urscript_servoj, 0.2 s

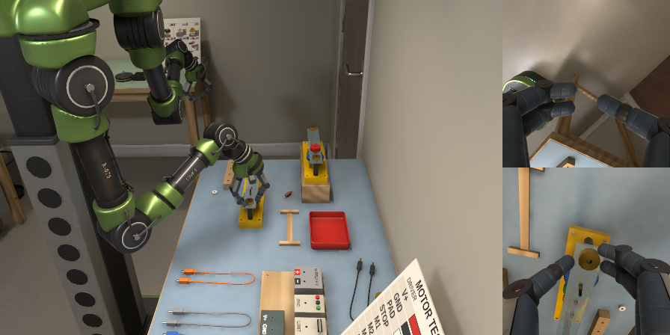R joints -49 -2 118 -19 -81 -153, 377 67 98, 0 0 -100, -95 -32 0, 28, tips 0 -23 145, 12 22 146, -12 24 147. L joints 95 22 94 35 -95 127, 100 759 142, 0 0 -100, 85 53 0, 22, tips 0 20 130, 12 -19 130, -12 -19 131. Torso joints 596. Base. Camera 499 -1005 851, -9 85 -51, 100 7 -5
servoj([-0.8559, -0.0307, 2.0656, -0.3340, -1.4141, -2.6708]) # right
rq_move(198) # right
set_thumb([0.000, -0.023, 0.145]) # right
set_index([0.012, 0.022, 0.146]) # right
set_middle([-0.012, 0.024, 0.147]) # right
servoj([1.6524, 0.3925, 1.6439, 0.6117, -1.6531, 2.2202]) # left
rq_move(211) # left
set_thumb([0.000, 0.020, 0.130]) # left
set_index([0.012, -0.019, 0.130]) # left
set_middle([-0.012, -0.019, 0.131]) # left
set_torso([0.596])
set_base([0.000, 0.000, 0.0000])

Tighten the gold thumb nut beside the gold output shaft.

servoj([-0.8276, -0.0430, 2.0760, -0.2247, -1.3685, -2.8218]) # right
rq_move(194) # right
set_thumb([0.000, -0.024, 0.145]) # right
set_index([0.012, 0.023, 0.146]) # right
rq_move(210) # left
set_base([0.000, 0.000, 0.0003])
